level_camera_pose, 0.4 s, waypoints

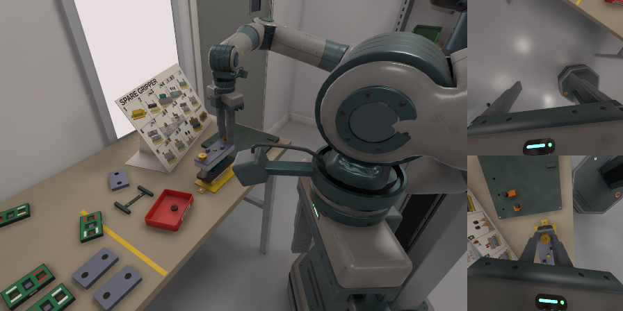R -29 467 756, 0 100 0, 63 0 -78, 34. L 97 329 161, 0 100 0, -3 0 100, 128. Base. Camera 604, 0 59 81, 100 1 0
R493617439500600500563500422034 L524582290500600500497500600128 B500500500

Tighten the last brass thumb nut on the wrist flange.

R493617439500600500562500421000
